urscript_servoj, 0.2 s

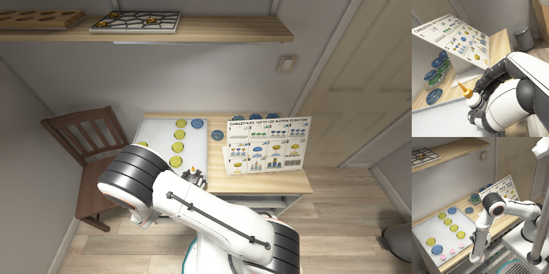R joints -71 52 117 -84 92 -141, 410 220 56, 90 -17 -40, -18 -98 0, 28, tips 21 40 177, 33 89 178, 9 90 178, -14 59 84, -31 58 76. Torso joints 586. Base. Head 0 50. Camera 17 159 828, 64 0 -77, 0 -100 0
servoj([-1.2409, 0.9144, 2.0470, -1.4620, 1.5998, -2.4673])
rq_move(203)
set_thumb([0.021, 0.040, 0.177])
set_index([0.033, 0.089, 0.178])
set_middle([0.009, 0.090, 0.178])
set_ring([-0.014, 0.059, 0.084])
set_little([-0.031, 0.058, 0.076])
set_torso([0.586])
set_base([0.000, 0.000, 0.0000])
set_head([-0.0012, 0.8808])

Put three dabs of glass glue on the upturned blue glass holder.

servoj([-1.2396, 0.9210, 2.0459, -1.4627, 1.5958, -2.4610])
rq_move(232)
set_thumb([0.022, 0.048, 0.175])
set_index([0.033, 0.086, 0.177])
set_middle([0.009, 0.087, 0.177])
set_ring([-0.014, 0.060, 0.083])
set_little([-0.030, 0.058, 0.075])
